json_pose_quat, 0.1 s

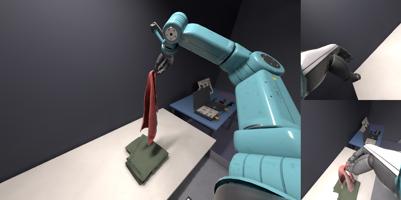R 498 -414 1487, 56 29 -78, 16 -96 -24, 0, tips 14 40 124, 21 54 125, 4 55 125. L 484 316 1283, 26 -4 -97, -95 17 -26, 56, tips 15 -11 125, 22 -82 125, 4 -83 125. Base. Head -38 28. Camera 91 -56 1600, 70 -54 -47, -62 -79 0
{"right": {"position": [0.498, -0.414, 1.487], "rotation": [0.143, -0.941, -0.040, -0.303], "gripper": 0.000, "thumb": [0.014, 0.040, 0.124], "index": [0.021, 0.054, 0.125], "middle": [0.004, 0.055, 0.125]}, "left": {"position": [0.484, 0.316, 1.283], "rotation": [0.085, -0.636, 0.760, -0.099], "gripper": 0.056, "thumb": [0.015, -0.011, 0.125], "index": [0.022, -0.082, 0.125], "middle": [0.004, -0.083, 0.125]}, "base": [0.000, 0.000, 0.000], "head": [-0.664, 0.489]}

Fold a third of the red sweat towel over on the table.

{"right": {"position": [0.500, -0.387, 1.487], "rotation": [0.185, -0.940, 0.004, -0.285], "thumb": [0.017, 0.054, 0.119], "index": [0.020, 0.044, 0.121], "middle": [0.004, 0.050, 0.123]}, "left": {"gripper": 0.057, "thumb": [0.015, -0.012, 0.125]}}
